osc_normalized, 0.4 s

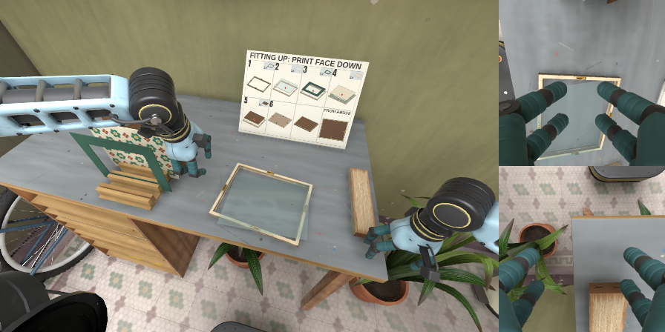R 386 -262 915, 0 0 -100, 0 100 0, 80, tips 19 -48 131, 19 48 131, -19 48 131, -19 -48 131. L 442 230 1045, 30 -1 -95, 95 2 30, 28, tips 19 22 131, 19 -22 131, -19 -22 131, -19 22 131. Base. Head 14 49. Camera 129 20 1434, 64 16 -75, 25 -97 0

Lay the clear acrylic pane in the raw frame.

[0.001, -0.005, -0.002, 0.000, 0.000, 0.000, -0.43, 0.000, 0.000, 0.000, 0.000, 0.000, 0.000, 0.000, 0.000, 0.000, 0.000, 0.000, 0.000, -0.082, -0.402, -0.279, -0.012, -0.155, 0.012, 0.50, 0.000, 0.000, 0.000, 0.000, 0.000, 0.000, 0.000, 0.000, 0.000, 0.000, 0.000, 0.000, 0.000, 0.000, 0.000, 0.000, 0.000]
